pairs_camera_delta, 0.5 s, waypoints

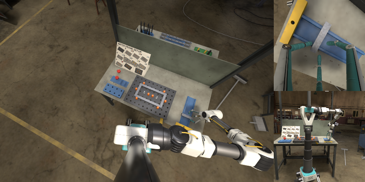R 577 272 1144, -17 28 94, 43 -84 33, 60, tips 0 -36 200, 31 18 199, -31 18 199. Base. Camera 2038, -1 -36 -93

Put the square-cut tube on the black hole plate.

position x=-3 y=+5 z=+14 rotation rx=+0.5 ry=+0.0 rz=-0.5 grip=+1 thumb thumb_x=+0 thumb_y=+0 thumb_z=+0 index index_x=+0 index_y=+0 index_z=+0 middle middle_x=+0 middle_y=+0 middle_z=+0 | base forward=+0 left=+0 turn_left=+0.0
